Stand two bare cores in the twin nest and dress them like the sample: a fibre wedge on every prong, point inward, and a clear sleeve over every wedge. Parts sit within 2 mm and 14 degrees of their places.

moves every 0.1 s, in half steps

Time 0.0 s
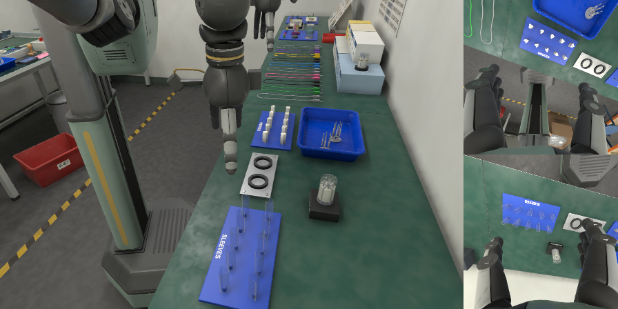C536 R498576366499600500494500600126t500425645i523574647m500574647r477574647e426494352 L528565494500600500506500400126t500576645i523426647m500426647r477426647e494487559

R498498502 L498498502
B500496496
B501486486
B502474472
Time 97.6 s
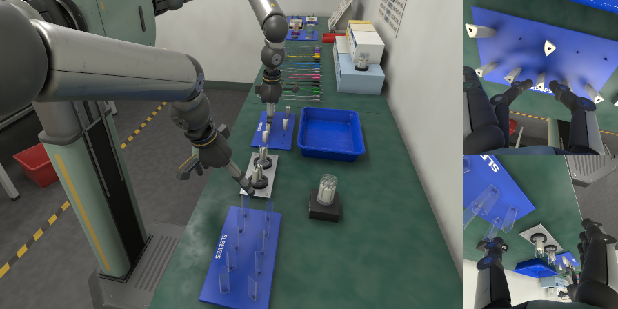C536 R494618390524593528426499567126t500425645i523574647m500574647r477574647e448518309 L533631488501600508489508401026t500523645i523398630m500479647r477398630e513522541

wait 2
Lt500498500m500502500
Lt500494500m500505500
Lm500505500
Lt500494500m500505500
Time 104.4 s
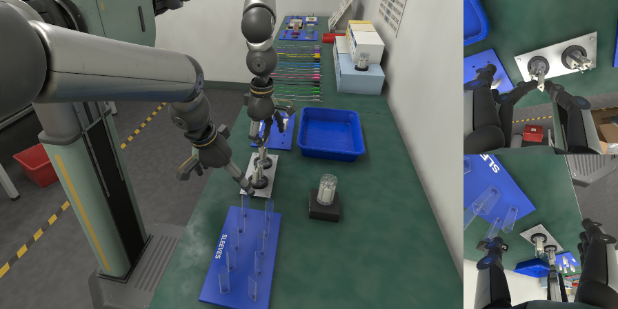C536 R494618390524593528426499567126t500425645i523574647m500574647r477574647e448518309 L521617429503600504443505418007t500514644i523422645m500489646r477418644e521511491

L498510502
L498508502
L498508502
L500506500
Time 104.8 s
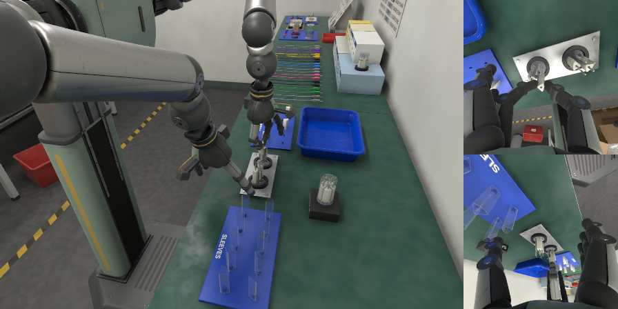C536 R494618390524593528426499567126t500425645i523574647m500574647r477574647e448518309 L521620429503600504443505418007t500514644i523422645m500489646r477418644e522512491

L500502500
hold
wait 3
L498500502
hold
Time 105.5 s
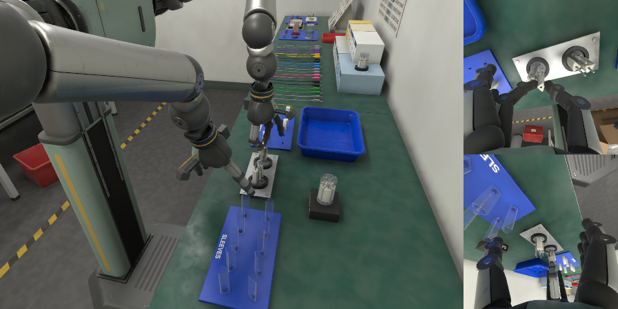C536 R494618390524593528426499567126t500425645i523574647m500574647r477574647e448518309 L521620429503600504443505418007t500514644i523422645m500489646r477418644e522513491

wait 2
Lt500498500m500504499
Lt500499500m500501500
Lt500501500m500499500
hold
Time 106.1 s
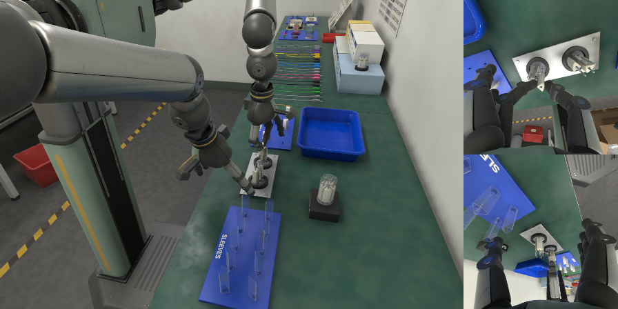C536 R494618390524593528426499567126t500425645i523574647m500574647r477574647e448518309 L521620429503600504443505418009t500514645i523422645m500488646r477418644e522513490

Lt500501499m500499499
Lt500502500m500499500
Lt500503500m500498500
Lt500502500
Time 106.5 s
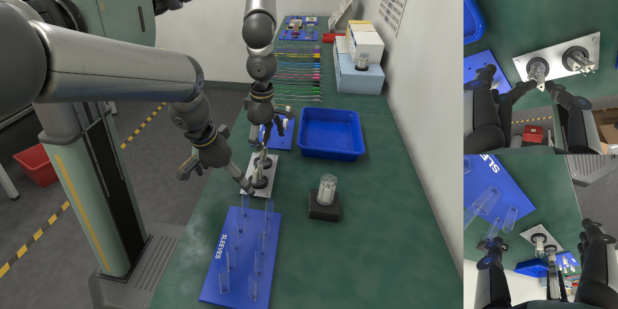C536 R494618390524593528426499567126t500425645i523574647m500574647r477574647e448518309 L521620429503600504443505418011t500516644i523422645m500487646r477418644e522513490

Li500490495m500498500r500492495
Lt500501500i500484491m500498500r500488492
Lt500501501i500484490r500487492
Li500486490m500498501r500488491
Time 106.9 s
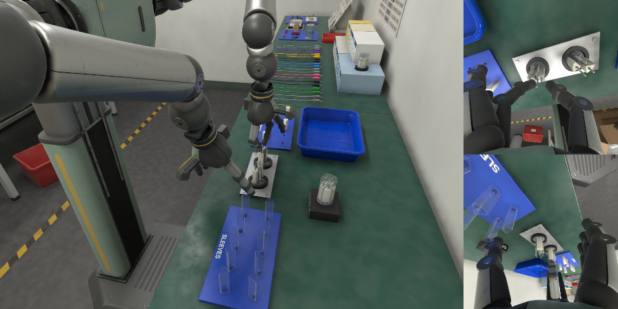C536 R494618390524593528426499567126t500425645i523574647m500574647r477574647e448518309 L521620429503600504443505418016t500518644i523409638m500484646r477408638e522513490

Lt500501501i500490493r500490492
L498494502t500501500
L498488502i500496497
L498482500r500498498
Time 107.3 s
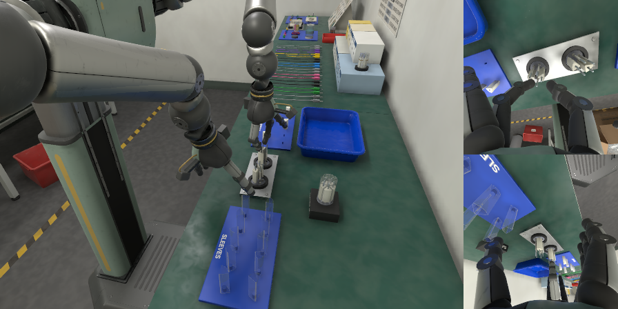C536 R494618390524593528426499567126t500425645i523574647m500574647r477574647e448518309 L521619429503600504443505418018t500519645i523399630m500483647r477399630e522512491

L498476500i500499499e494482498
L498480502
L498490502
L498496502i500498498
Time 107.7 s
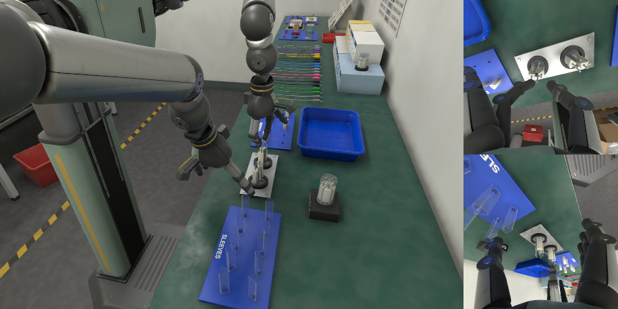C536 R494618390524593528426499567126t500425645i523574647m500574647r477574647e448518308 L521616428503600504443505418018t500519645i523399630m500483647r477398629e521509491

Li500498498
hold
hold
L503498516500494500500t500503500m500497500
L507496530500486500500t500504500m500496500
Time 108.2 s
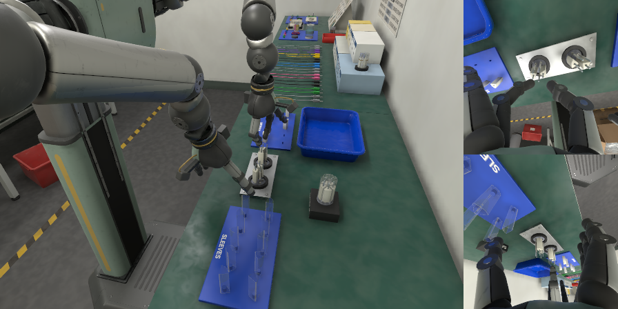C536 R494618390524593528426499567126t500425645i523574647m500574647r477574647e448518309 L521615430503600504446505416021t500520645i523399631m500482647r477398629e521509492

L513496540500476500500
L515498541500470500500
L513498540500466500500
L513498538500464498500
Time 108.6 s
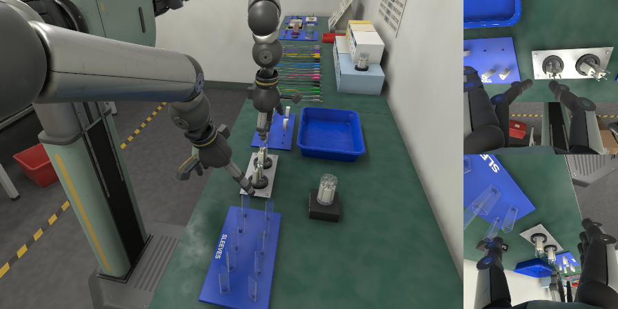C536 R494618390524593528426499567126t500425645i523574647m500574647r477574647e448518309 L525615439502600504467505406026t500523645i523399631m500479647r477398629e521510500

L513500536500466498500
L513500538500464500500
L513498538498464500500
L513498536498464500500
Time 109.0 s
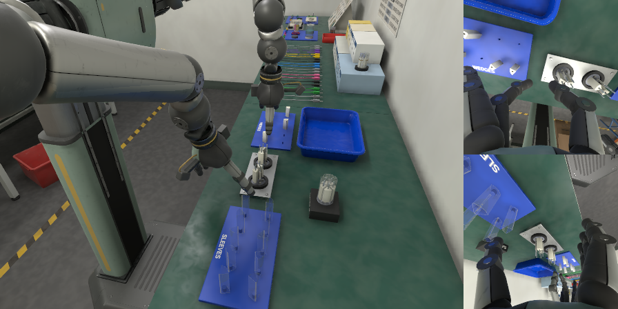C536 R494618390524593528426499567126t500425645i523574647m500574647r477574647e448518308 L528615447501600504493504400026t500523645i523399631m500479647r477398629e521512509

L511498534500466500500
L511500534500466500500
L513500534500466500500e497502526
L513498534500464500500
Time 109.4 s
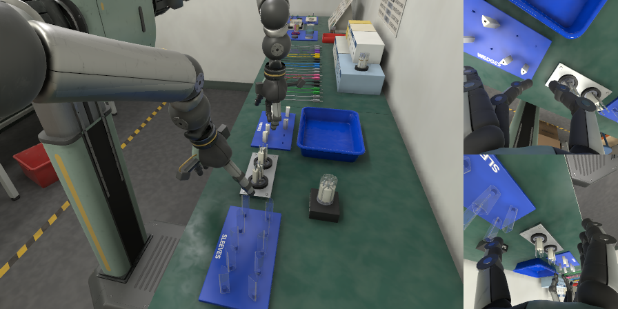C536 R494617390524593528426499567126t500425645i523574647m500574647r477574647e448518308 L531615454500600504520504402026t500523645i523399631m500479647r477398629e521513516

L513498534500464500500
L513500536500466500500
L513498536500466500500
L511498534500466498500
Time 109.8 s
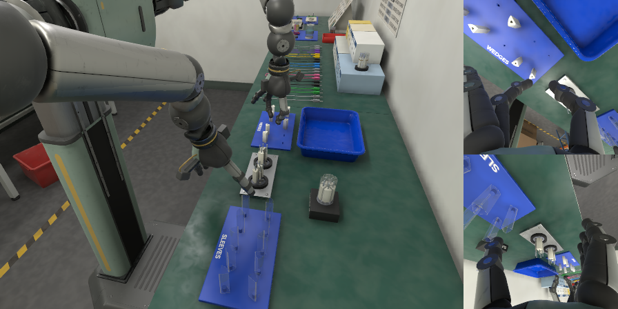C536 R494618390524593528426499567126t500425645i523574647m500574647r477574647e448518309 L534615462499600504545504411026t500523645i523399631m500479647r477398629e519514523

L513498536500464498500
L513498536500464500500
L513498534500464500500
L511498536500464500500
